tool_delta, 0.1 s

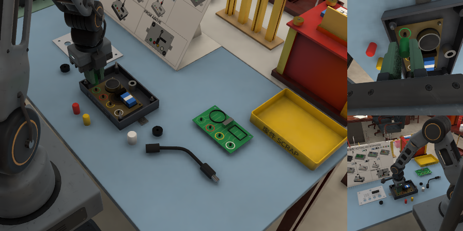R -180 714 762, 1 100 1, 76 -1 65, 16. Base. Camera 787, 3 75 66, 100 -4 0

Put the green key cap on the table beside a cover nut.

R504499494500500500484 B500500500
